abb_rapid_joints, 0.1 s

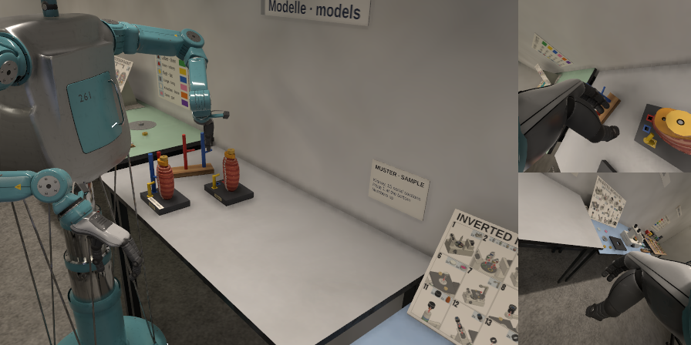R joints -17 58 -5 121 30 -53 36, 367 -370 176, 1 0 -100, 100 0 1, 65, tips 15 7 125, 21 87 126, 4 87 125. L joints 78 60 -115 118 -120 99 -5, 297 383 180, 1 0 -100, 31 -95 0, 39, tips 15 -20 124, 21 -74 125, 4 -74 125. Torso joints 489. Base. Camera 851 -1048 750, -22 89 -41, 97 25 0
T_ROB_R: MoveAbsJ [-17.0,58.3,-4.6,120.5,30.4,-53.1,35.7], vmax, fine, tool0;
T_ROB_R: g_MoveTo 65.5;
T_ROB_R: Set_thumb [15.1,6.7,124.8];
T_ROB_R: Set_index [21.0,87.2,125.6];
T_ROB_R: Set_middle [4.2,87.2,125.3];
T_ROB_L: MoveAbsJ [77.9,60.0,-115.2,118.4,-119.7,98.8,-4.7], vmax, fine, tool0;
T_ROB_L: g_MoveTo 39.5;
T_ROB_L: Set_thumb [15.0,-19.6,124.2];
T_ROB_L: Set_index [21.0,-74.0,125.3];
T_ROB_L: Set_middle [3.8,-74.1,125.4];
Set_torso [489.2];
Set_base [0.0,0.0,0.0];

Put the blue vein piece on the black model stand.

T_ROB_R: MoveAbsJ [-17.1,58.5,-4.4,120.9,30.5,-53.3,35.9], vmax, fine, tool0;
T_ROB_R: g_MoveTo 65.4;
T_ROB_R: Set_thumb [15.2,7.3,124.8];
T_ROB_R: Set_index [21.0,86.5,125.7];
T_ROB_R: Set_middle [4.1,87.0,125.3];
T_ROB_L: MoveAbsJ [79.8,62.2,-115.0,117.2,-114.1,98.9,-0.7], vmax, fine, tool0;
T_ROB_L: g_MoveTo 39.3;
T_ROB_L: Set_thumb [15.2,-19.3,124.2];
T_ROB_L: Set_index [21.0,-73.4,125.2];
T_ROB_L: Set_middle [3.9,-73.6,125.3];
Set_torso [487.5];
